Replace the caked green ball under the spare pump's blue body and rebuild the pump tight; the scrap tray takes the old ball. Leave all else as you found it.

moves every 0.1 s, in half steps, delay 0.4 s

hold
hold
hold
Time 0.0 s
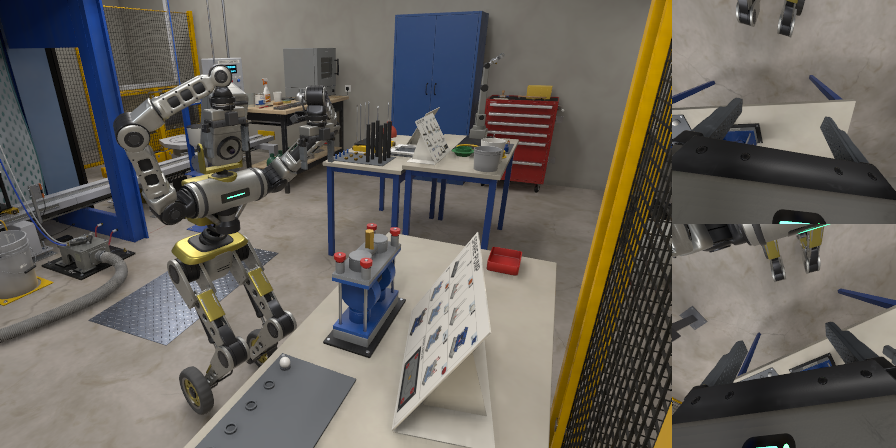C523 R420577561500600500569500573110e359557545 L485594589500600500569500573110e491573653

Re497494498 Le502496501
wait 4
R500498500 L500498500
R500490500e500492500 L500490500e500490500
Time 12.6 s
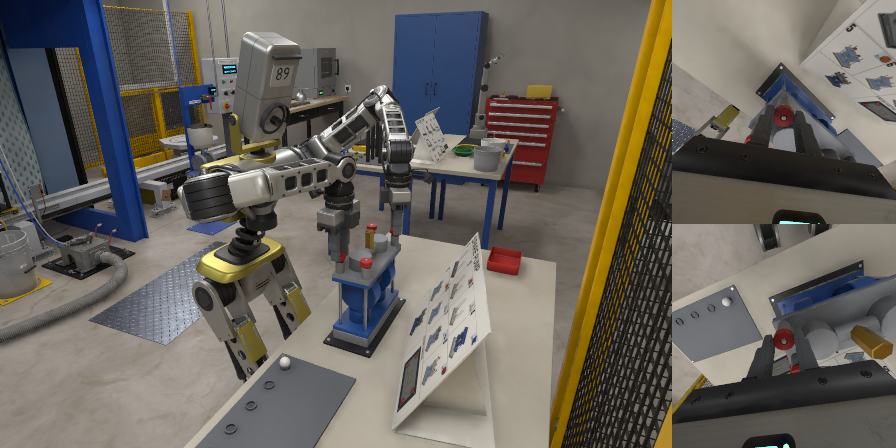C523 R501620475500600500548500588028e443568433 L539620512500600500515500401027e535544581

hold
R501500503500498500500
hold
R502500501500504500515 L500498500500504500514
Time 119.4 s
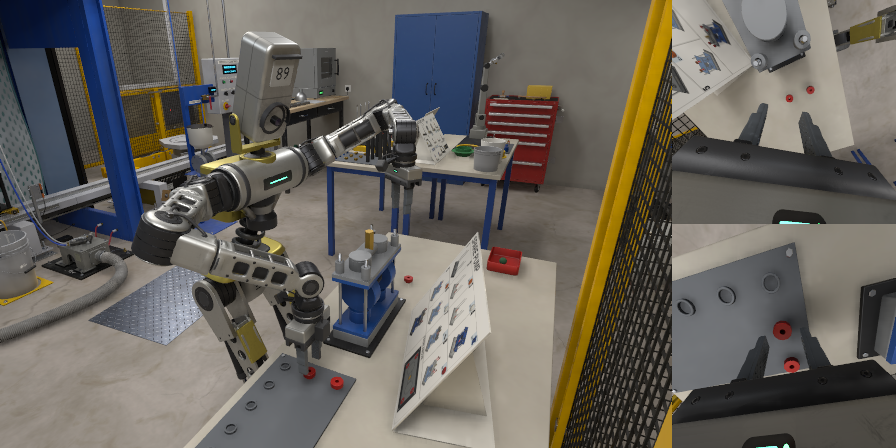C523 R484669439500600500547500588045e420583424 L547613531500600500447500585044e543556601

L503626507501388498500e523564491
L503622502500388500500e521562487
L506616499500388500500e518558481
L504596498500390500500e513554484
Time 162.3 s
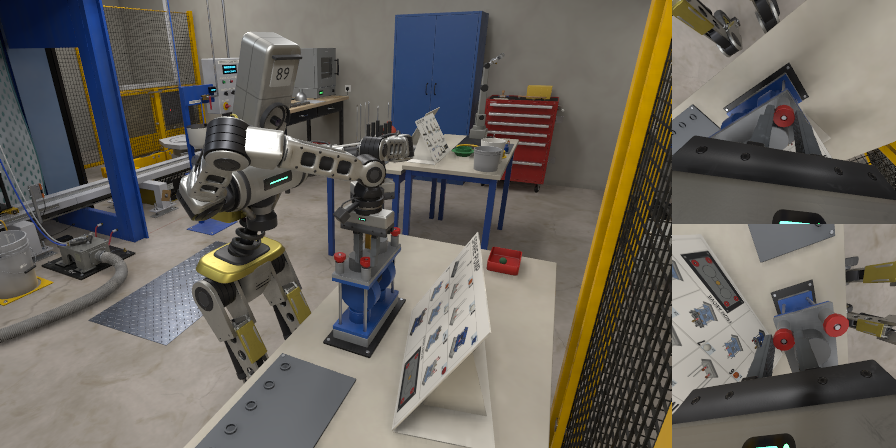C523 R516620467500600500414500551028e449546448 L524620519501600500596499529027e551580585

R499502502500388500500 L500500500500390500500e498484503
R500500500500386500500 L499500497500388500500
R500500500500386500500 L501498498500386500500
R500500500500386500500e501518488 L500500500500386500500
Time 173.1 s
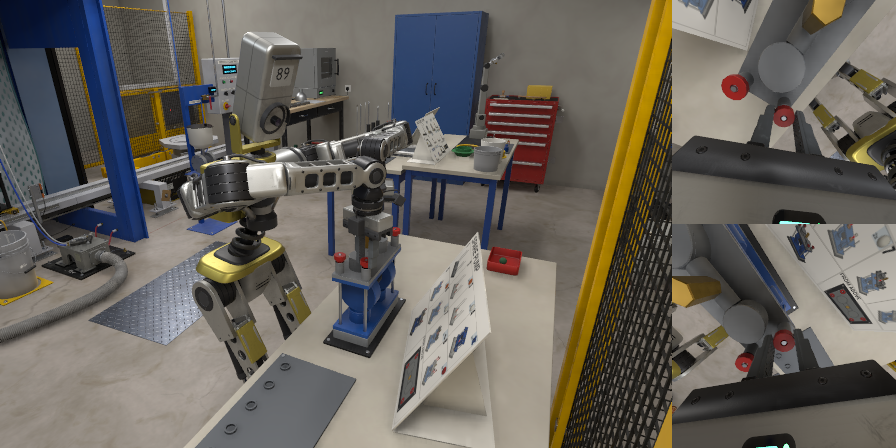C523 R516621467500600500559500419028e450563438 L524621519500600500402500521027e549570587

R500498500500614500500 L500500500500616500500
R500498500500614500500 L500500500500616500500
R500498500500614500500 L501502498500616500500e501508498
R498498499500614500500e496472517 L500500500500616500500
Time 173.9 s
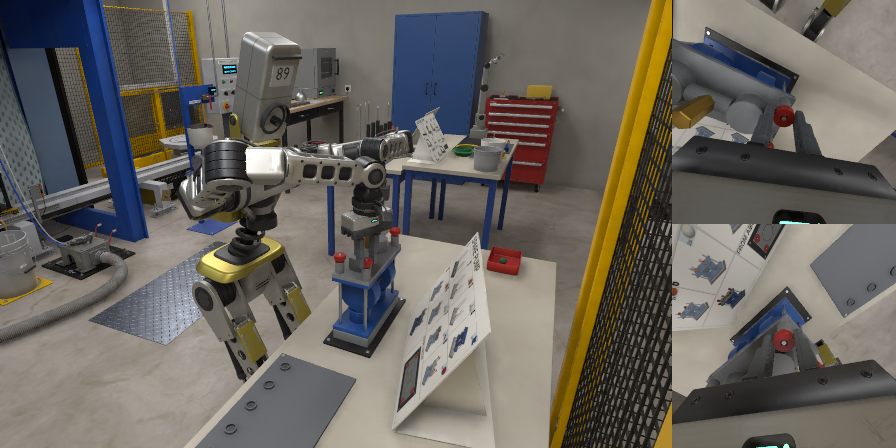C523 R516621467500600500413500451028e450555442 L524621519500600500535500594027e551577585

R500498500500560500500 L501500498500562500500
R500498500500532500500 L501500498500534500500
R500498500500512500500
hold
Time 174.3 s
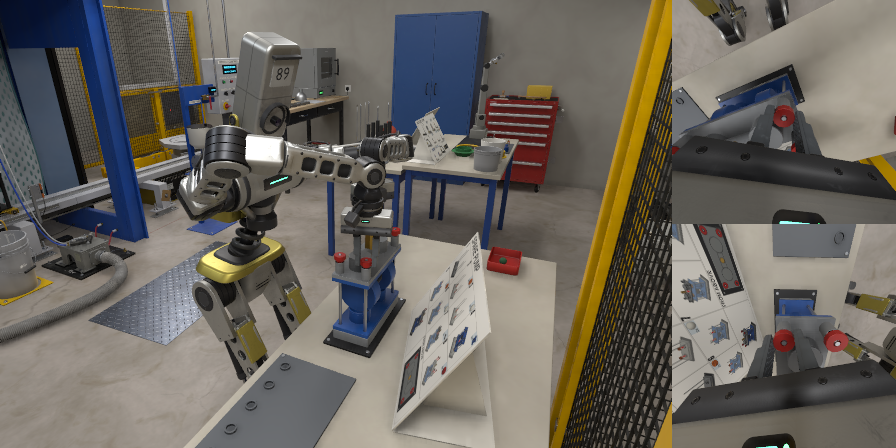C523 R516621467500600500405500531028e449550446 L524621519500600500592500539027e551580585

hold
hold
hold
R500496500
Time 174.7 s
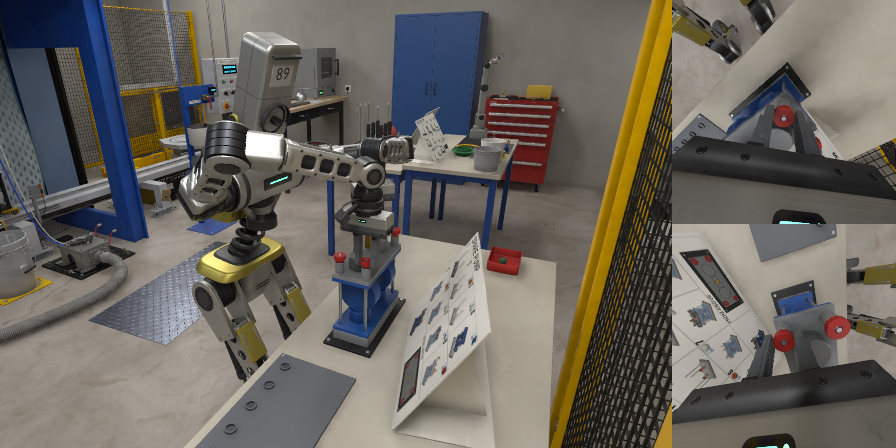C523 R516621467500600500413500549028e449548447 L524621519500600500598500518027e551581584

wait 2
R500496500500478500514 L501500498500478500515
R502496501500454500509 L501500498500452500510
R500498500500426500500 L500500500500420500500e498484503
R498502499500402500500 L500500500500396500500
R498502499500392500500 L500498500500386500500
R500502500500390500500e503518488 L500500500500384500500
R500502500500388500500 L500500500500384500500
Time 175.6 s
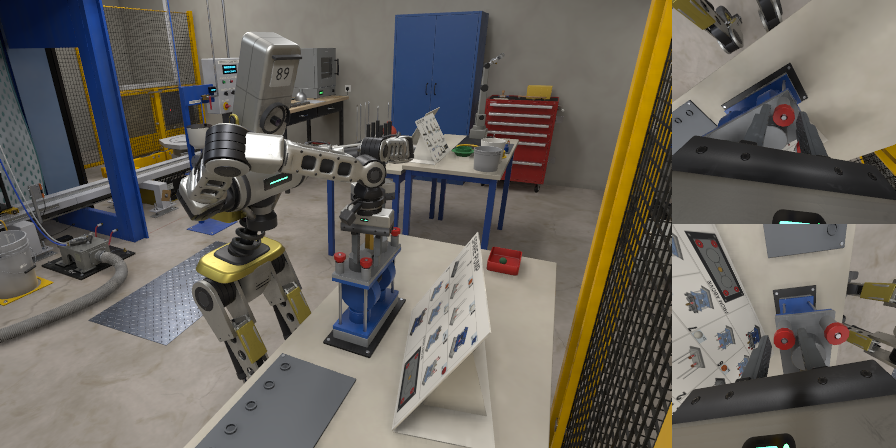C523 R517620467500600500404500528037e449549446 L524621519500600500591500540037e551581584

R500500500500388500500 L499500502500384500500
R500500500500390500500 L499500502499382502500e495482504
R501500498500390500500 L500500500500382500500
R500500500500388500500 L500500500500384500500
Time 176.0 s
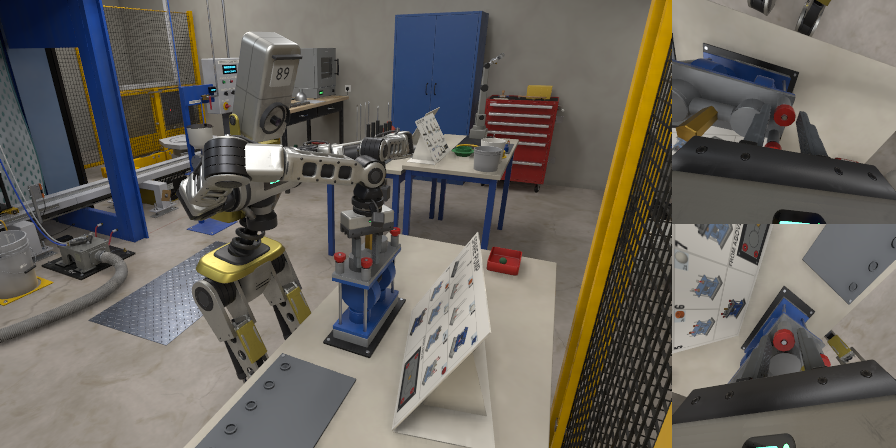C523 R517621467500600500418500442037e450554442 L524621519501600500521500598037e551576585

R500500500500388500500e500514493 L500500500500384500500
R500500500500388500500 L500500500500384500500
R499502502500390500500 L500500500500384500500
R500502500500390500500 L500500500500384500500e494476506
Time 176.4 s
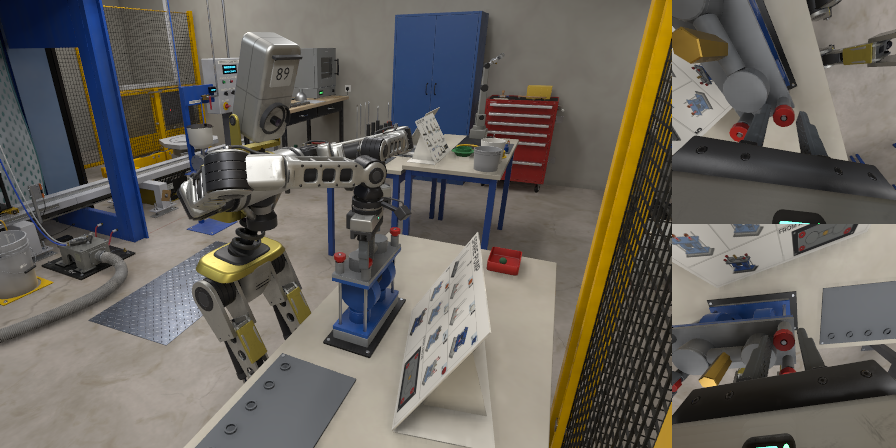C523 R517621467500600500477500403037e450559440 L524621519500600501448500585037e550574586

R500500500500388500500 L500500500500384500500
R500498500500388500500 L500498500498384499500
R500500500500390500500e501512496 L500500500500384500500
R500500500500390500500 L500500500500384500500
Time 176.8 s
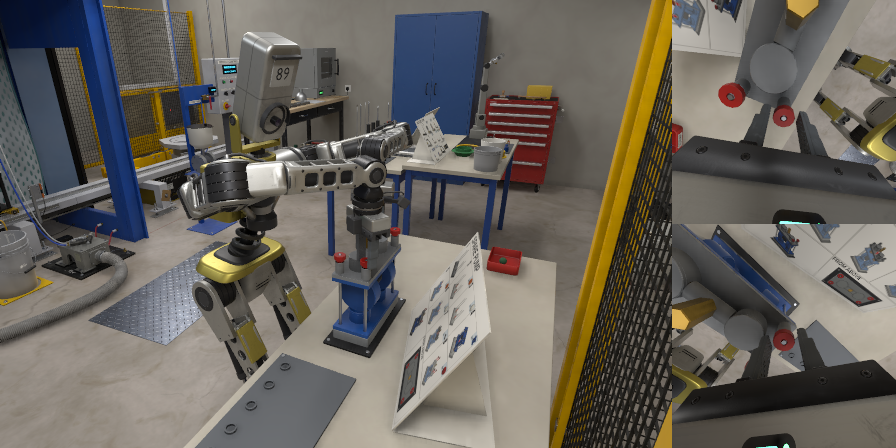C523 R516621467500600500555500417037e450562438 L524621519500600500401499516037e549571586

R500500500500388500500 L498500499500384500500
R500500500500388500500 L498500499500384500500e490474501
R500500500500388500500 L500500500500388500500
R500500500500390500500e501508498 L502498501500410500500
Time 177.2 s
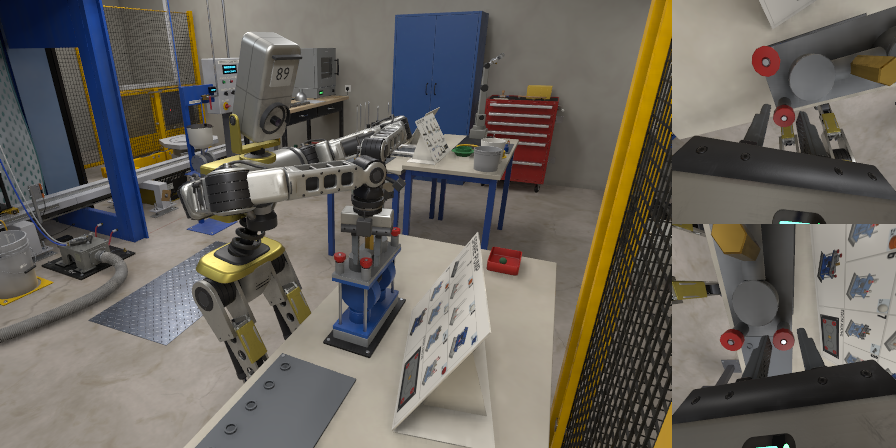C523 R516621467500600500599500484037e451566437 L524621519500600500424500435037e548566587

R500500500500394500500 L500500500500436500500
R500500500500414500500 L500500500500466500500
R500502500500440500500
R500500500500468500500
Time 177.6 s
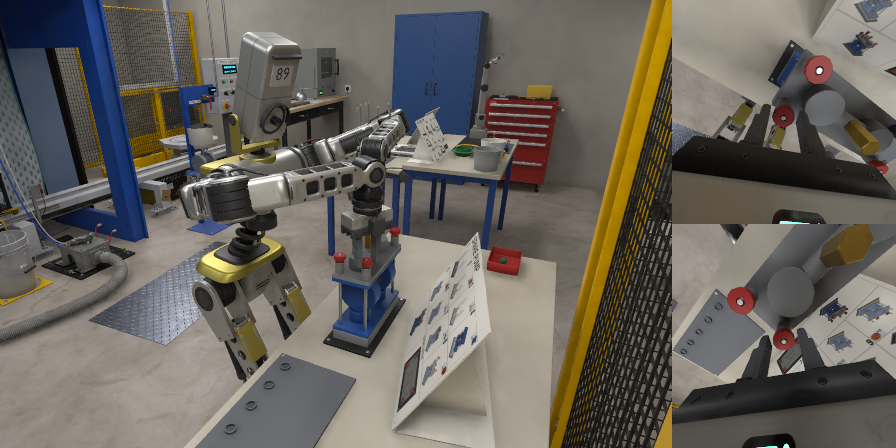C523 R516621467500600500572500570037e451570436 L524621519500600500502500400037e546561588

hold
hold
hold
hold
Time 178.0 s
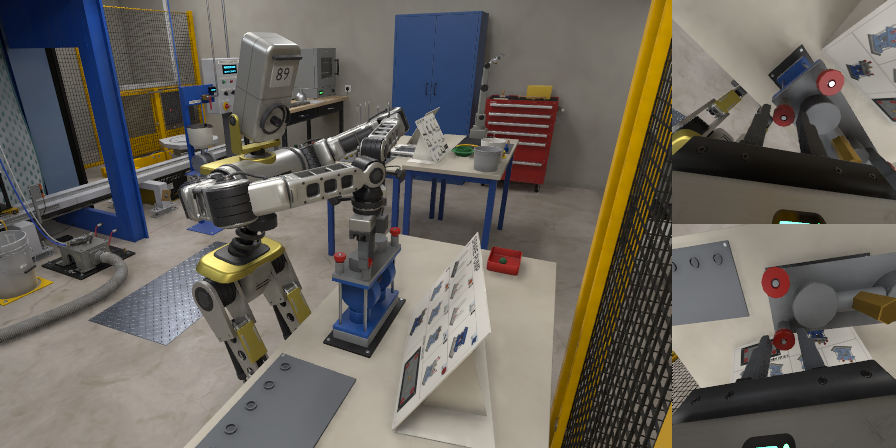C523 R516621467500600500532500595037e451571436 L524621519500600500517500402037e546560588

hold
R500502500
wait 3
R500500500500520500483 L500500500500520500482
R499502502500546500500 L500500500500544500500
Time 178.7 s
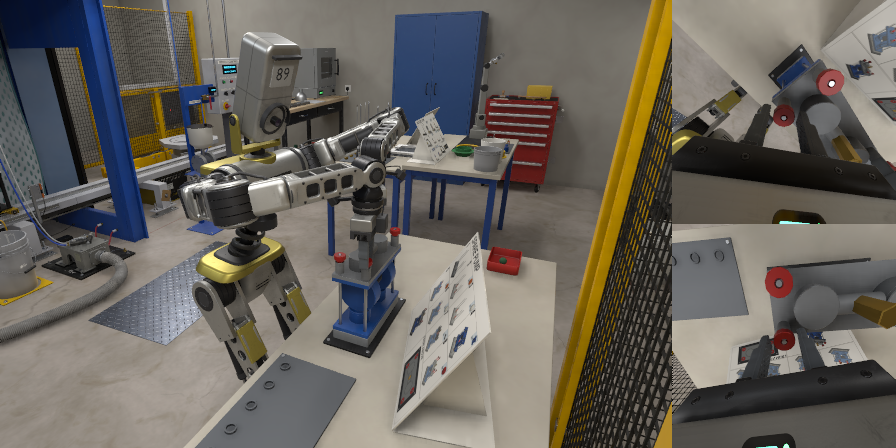C523 R516621467500600500532500595037e451571436 L524621519500600500517500401037e546560588

R501502503500578500500 L503500499500572500500
R500502500500602500500e499484504 L503502499500596500500
R500502500500612500500 L501502498500606500500
R500502500500614500500 L502502497500608500500
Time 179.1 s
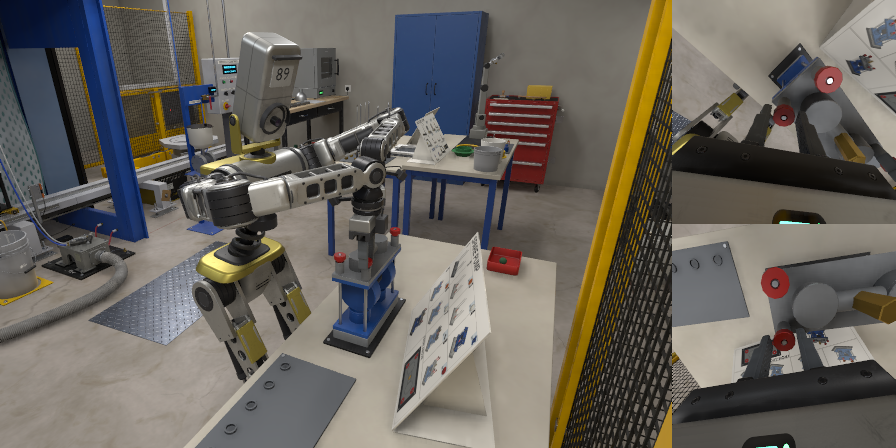C523 R516621467500600500546500589028e451571436 L524621519500600500502500400027e546561588

R500502500502614501500 L502502497500610500500e505514496
R500502500502614501500 L502502497500610500500
R501500498500614500500e498480506 L499502497498608499500
R501500498500616500500 L499502497498608499500
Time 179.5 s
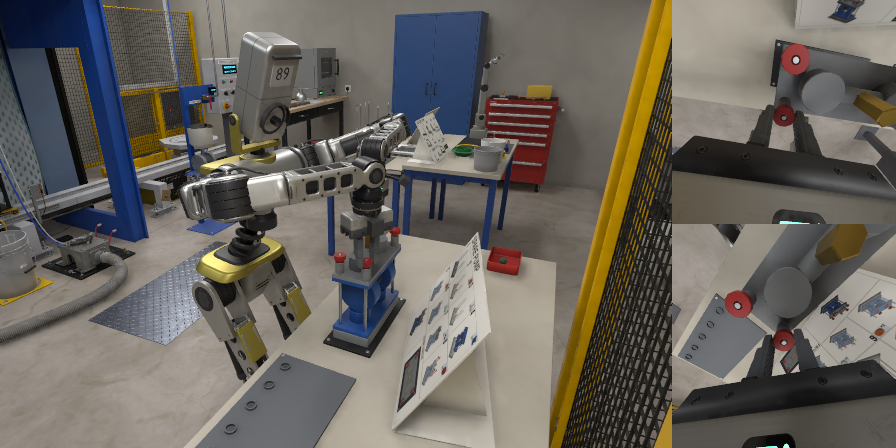C523 R516621467500600500592500539028e451569436 L524621519500600500441500419027e547565588

R501500498500616500500 L499502497500610500500
R501500498500614500500 L501500498500610500500
R501500498500614500500e499480509 L501500498500610500500
R501500498500616500500 L501500498500608500500
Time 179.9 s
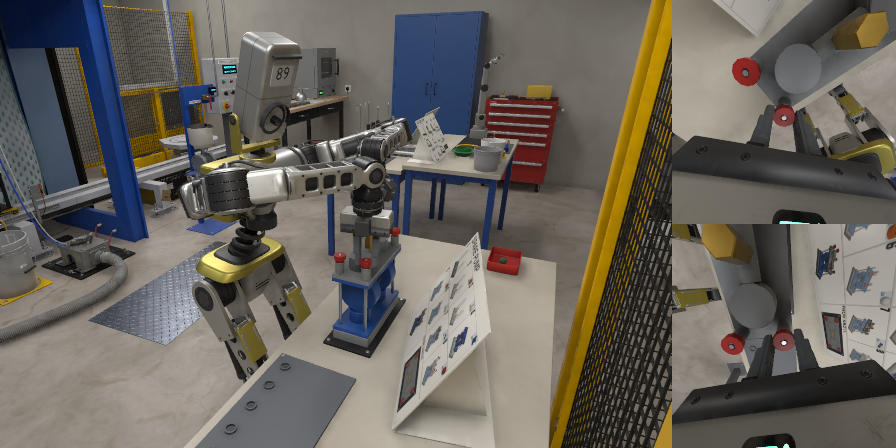C523 R516621467500600500590500457028e451566437 L524621519500600500401500487027e549568587

R500500500500616500500 L501500498499608502500e503512499
R500500500500614500500 L500500500499610502500
R500500500500614500500e498478511 L500500500500610500500
R500500500500616500500 L500500500500610500500
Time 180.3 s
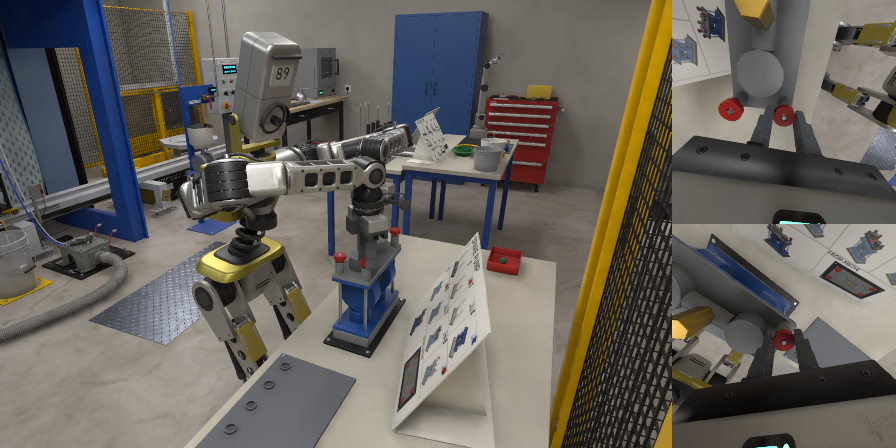C523 R516621467500600500527500404028e450562438 L524621519500600500422500563027e550572586

R500500500500616500500 L498500499500608500500
R500500500500610500500e498476513 L498500499500604500500
R501500498500588500500 L498500499500584500500
R501500498500562500500 L498500499500560500500
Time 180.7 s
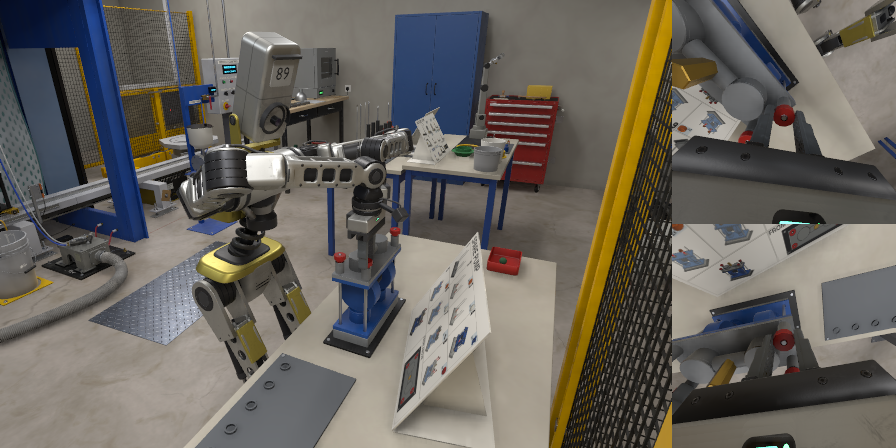C523 R516621467500600500446500416028e450558440 L524621519500600500492500600027e550575586

R501500498500534500500 L498500499500532500500
L498500499500512500500
hold
hold
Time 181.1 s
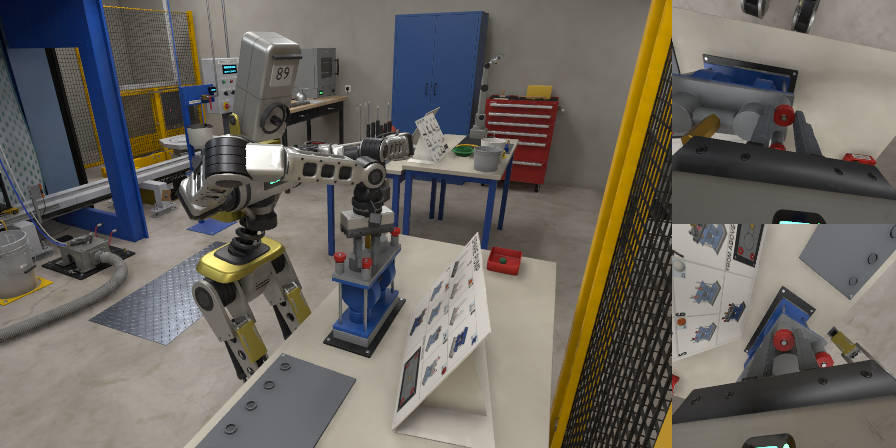C523 R516621467500600500403500476028e450553443 L524621519500600500559500581027e551579585

R501500498500514500500 L498500499500514500500
R502500501498528499500 L500500500500528500500e499494502
R502500501498546499500 L500500500500546500500
R503500502500558500500 L500500500500558500500
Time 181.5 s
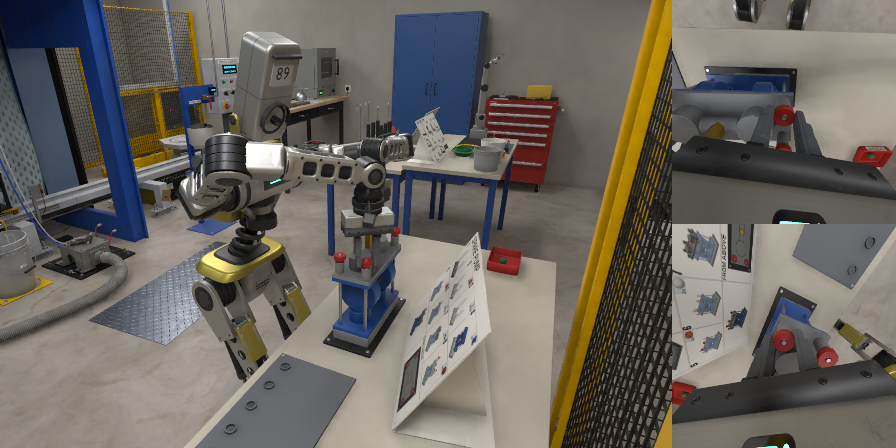C523 R516621467500600500402500481028e450553443 L524621519500600500563500578027e551579585

R503500502500552500500 L500500500500554500500
R503500502501536498490 L500502500500540500500
R503500502501520498500 L500502500500522500500
hold
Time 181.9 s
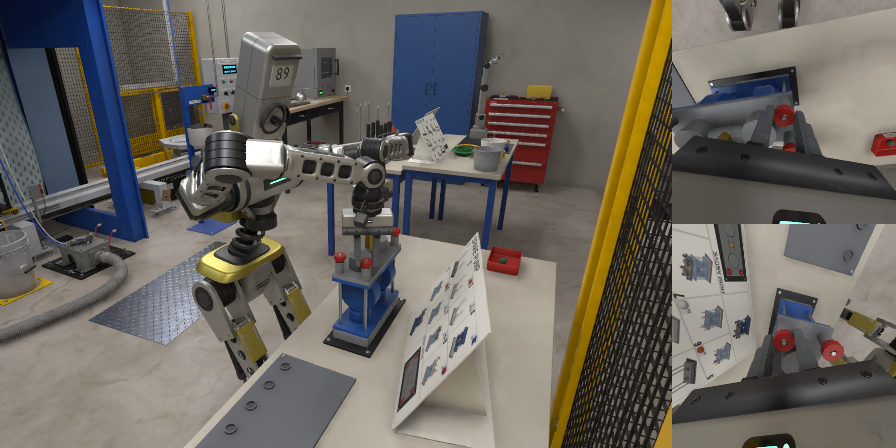C523 R516621467500600499400500506028e450552444 L524621519500600500579500561028e551579585

hold
hold
hold
hold
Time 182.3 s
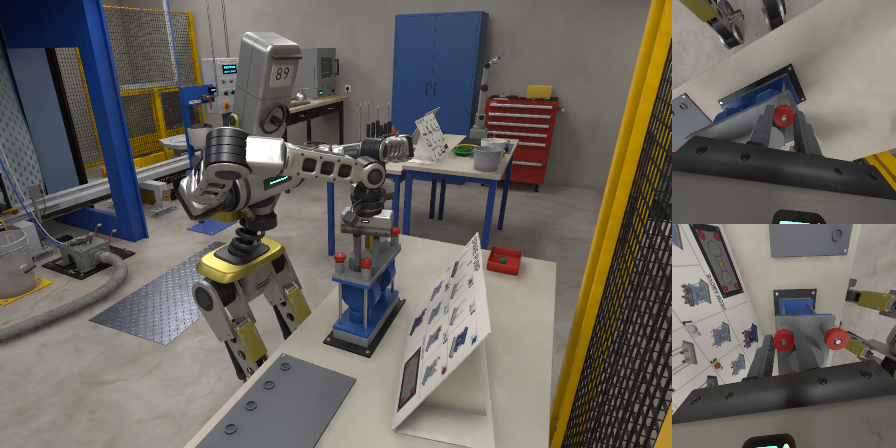C523 R516621467500600500404500527027e450550445 L524621519500600500591500541028e551580585

R500500500500500500500
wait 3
R500500500500500500518 L501502498500500500517
hold
hold
L500500500
R500496500 L500494500
